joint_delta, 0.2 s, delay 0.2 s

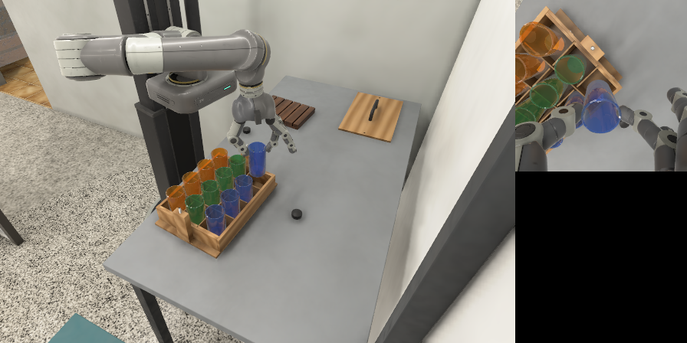R joints 81 76 101 123 -104 105 -43, 479 -106 175, 5 6 -100, 60 80 8, 43, tips 0 -34 175, 30 96 176, 0 32 177, -30 96 176. Torso joints 781. Base. Camera 968 -676 741, -49 57 -66, 76 65 0

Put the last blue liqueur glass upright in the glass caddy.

R500504483506492488506485t500520494i500499500m500471490r500499500 B500500500
